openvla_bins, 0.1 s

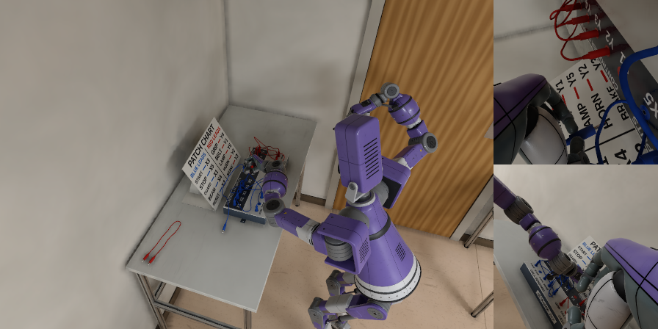R 489 -174 1665, -25 74 63, -93 0 -37, 10, tips 18 29 107, 17 65 108, 7 44 74, -10 40 66. L -22 20 1870, -91 31 28, 2 70 -71, 1, tips 19 -34 107, 19 -56 108, 7 -45 63, -11 -43 56. Base. Camera 1466, -1 -71 -70

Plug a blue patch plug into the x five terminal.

128 128 128 128 128 128 28 128 128 128 128 128 128 128 128 128 128 128 128 128 130 130 128 128 128 1 128 128 128 128 128 128 128 128 128 128 128 128 128 128 128
